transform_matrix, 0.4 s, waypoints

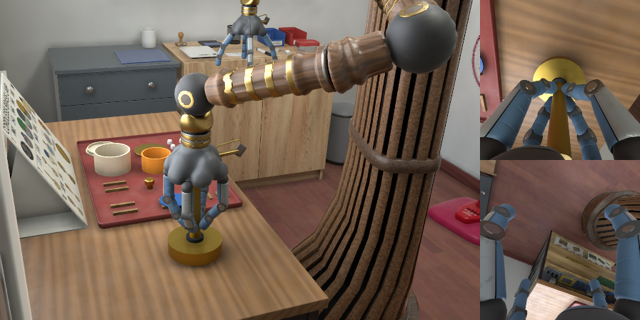R 297 -499 160, 0 0 -100, 0 100 0, 195, tips 0 -110 179, 109 0 179, 0 109 179, -109 0 179. L 505 521 78, 0 0 -100, -96 29 0, 18, tips 0 18 178, 20 0 179, -1 -19 179, -17 0 179. Base. Camera 520 1506 681, -10 -90 -42, -100 9 4
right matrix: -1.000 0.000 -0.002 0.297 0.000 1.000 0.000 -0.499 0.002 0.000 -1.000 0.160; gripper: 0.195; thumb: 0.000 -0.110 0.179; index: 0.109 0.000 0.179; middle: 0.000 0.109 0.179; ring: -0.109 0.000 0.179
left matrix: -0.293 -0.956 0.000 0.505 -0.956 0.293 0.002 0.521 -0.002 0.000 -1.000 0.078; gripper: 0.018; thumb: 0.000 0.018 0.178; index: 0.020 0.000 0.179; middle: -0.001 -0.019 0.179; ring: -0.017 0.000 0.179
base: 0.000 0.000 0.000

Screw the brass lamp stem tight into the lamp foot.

right matrix: -1.000 0.000 -0.003 0.297 0.000 1.000 0.001 -0.498 0.003 0.001 -1.000 0.160
left matrix: -0.787 -0.617 -0.002 0.504 -0.617 0.787 -0.001 0.518 0.003 0.000 -1.000 0.075; gripper: 0.003; thumb: 0.000 0.003 0.170; index: -0.005 0.001 0.165; middle: 0.003 0.004 0.165; ring: 0.005 -0.001 0.165
